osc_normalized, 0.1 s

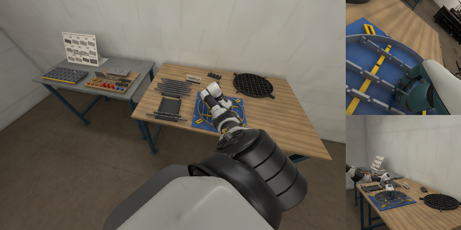R 265 -699 29, -3 -5 -100, -83 -56 6, 1, tips 15 38 124, 25 54 126, 6 55 125, -10 43 56, -22 42 51. Base. Head -38 52. Camera 50 -53 698, 48 -38 -79, -62 -79 0

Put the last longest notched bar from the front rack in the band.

[0.000, 0.000, 0.000, 0.000, 0.000, 0.000, 0.80, 0.000, -0.018, 0.001, 0.001, 0.015, 0.000, 0.002, 0.015, 0.000, 0.000, 0.000, 0.000, 0.000, 0.000, 0.000, 0.000, 0.000, 0.000, 0.000, 0.000]
